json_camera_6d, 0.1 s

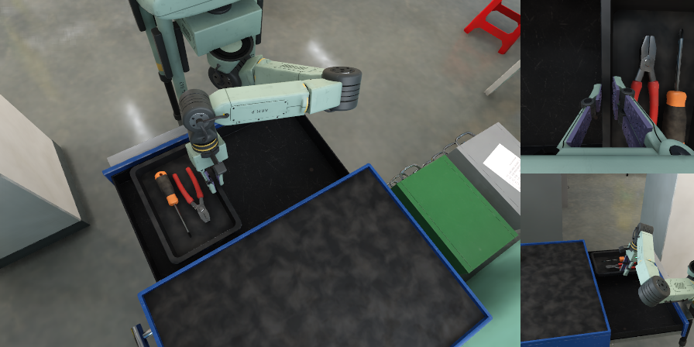R -124 22 825, 4 63 78, -86 42 -30, 16. Camera 1710, 6 -41 -91
{"arm": {"position": [-0.124, 0.022, 0.825], "rotation": [0.513, 0.656, -0.554, -0.858, 0.421, -0.296], "gripper": 0.016}}

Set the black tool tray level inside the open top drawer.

{"arm": {"position": [-0.126, 0.034, 0.854], "rotation": [0.514, 0.657, -0.551, -0.857, 0.412, -0.309], "gripper": 0.000}}
